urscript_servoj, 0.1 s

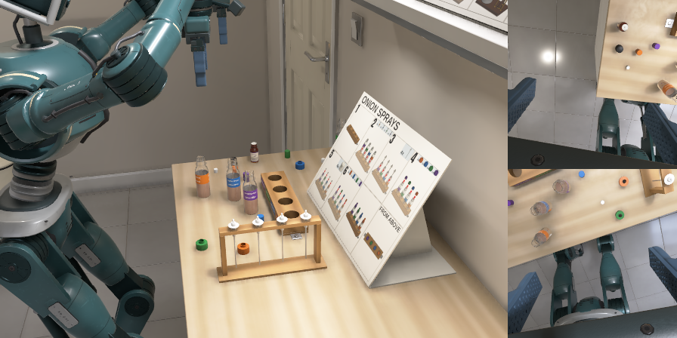R joints 114 29 -74 93 -65 115 -107, 400 -114 1236, 0 0 -100, 0 -100 0, 110. L joints 120 54 -90 87 -72 115 -142, 447 318 1216, 0 0 -100, 0 -100 0, 110. Torso joints 415. Base. Camera 461 -1296 1575, 3 90 -44, 100 -5 -4
servoj([1.9897, 0.5124, -1.2876, 1.6268, -1.1383, 2.0110, -1.8754]) # right
rq_move(0) # right
servoj([2.0983, 0.9367, -1.5643, 1.5203, -1.2597, 2.0105, -2.4866]) # left
rq_move(0) # left
set_torso([0.415])
set_base([0.000, 0.000, 0.0000])

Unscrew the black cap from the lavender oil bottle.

servoj([1.9895, 0.5126, -1.2876, 1.6277, -1.1382, 2.0107, -1.8748]) # right
servoj([2.1030, 0.9445, -1.5950, 1.5480, -1.2515, 1.9785, -2.4665]) # left
rq_move(93) # left
